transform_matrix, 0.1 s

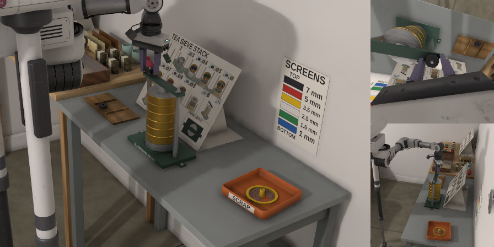R 649 200 253, -1 0 -100, -40 92 0, 39. Base. Camera -330 -1236 959, 55 70 -46, 80 -60 5
matrix: -0.917 -0.398 -0.007 0.649 -0.398 0.917 0.000 0.200 0.006 0.003 -1.000 0.253; gripper: 0.039
base: 0.000 0.000 0.000

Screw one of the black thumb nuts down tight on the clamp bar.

matrix: -0.616 -0.787 -0.006 0.649 -0.787 0.617 -0.003 0.200 0.006 0.003 -1.000 0.253
